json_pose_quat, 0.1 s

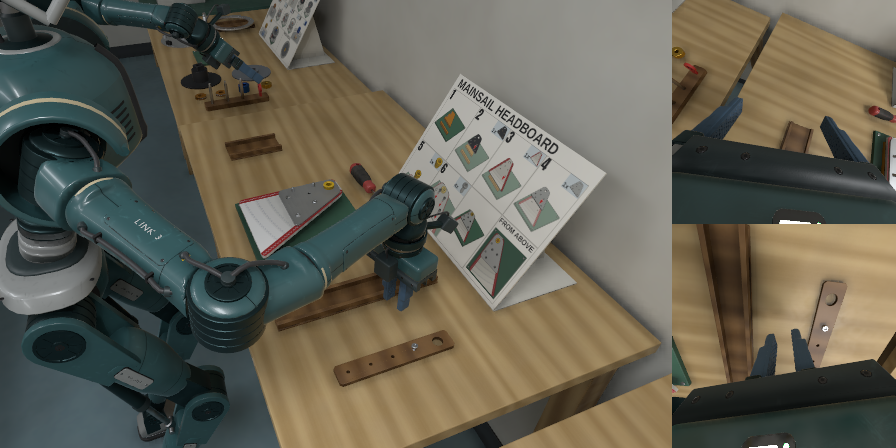R 487 -390 907, 0 1 -100, 31 -95 -1, 22. L 445 365 1030, 70 11 -71, 15 -99 0, 110. Base. Camera 168 -885 1541, 30 71 -63, 92 -39 0
{"right": {"position": [0.487, -0.390, 0.907], "rotation": [0.005, -0.988, -0.156, 0.000], "gripper": 0.022}, "left": {"position": [0.445, 0.365, 1.030], "rotation": [0.028, -0.922, -0.071, -0.380], "gripper": 0.110}, "base": [0.000, 0.000, 0.000]}

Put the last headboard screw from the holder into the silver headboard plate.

{"right": {"position": [0.488, -0.434, 0.901], "rotation": [0.005, -0.958, -0.286, 0.000]}, "left": {"position": [0.446, 0.365, 1.030]}}
